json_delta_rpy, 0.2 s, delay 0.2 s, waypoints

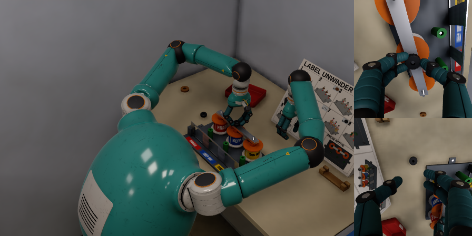R 562 -67 1004, 1 1 -100, -100 -4 -1, 38, tips 0 -28 145, 12 27 147, -12 27 146. L 454 112 976, 0 1 -100, -96 26 0, 19, tips 0 20 144, 12 -16 145, -12 -17 145. Base. Camera -437 -959 2104, 39 68 -63, 86 -51 -2

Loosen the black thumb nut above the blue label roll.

{"right": {"position": {"x": 1.1, "y": 0.2, "z": -1.1}, "rotation": {"roll": 0.1, "pitch": -0.1, "yaw": 0.7}, "thumb": {"thumb_x": 0.0, "thumb_y": -0.1, "thumb_z": 0.0}, "index": {"index_x": 0.0, "index_y": 0.7, "index_z": -0.1}, "middle": {"middle_x": 0.0, "middle_y": -0.6, "middle_z": -0.1}}, "left": {"position": {"x": 0.7, "y": -0.2, "z": 0.9}, "rotation": {"roll": -0.1, "pitch": -0.4, "yaw": 55.6}, "grip": 0.04, "thumb": {"thumb_x": 0.0, "thumb_y": -30.4, "thumb_z": -16.4}, "index": {"index_x": 0.0, "index_y": 21.6, "index_z": -10.5}, "middle": {"middle_x": 0.0, "middle_y": 22.6, "middle_z": -10.5}}, "base": {"forward": 0.3, "left": 0.3, "turn_left": 0.0}}
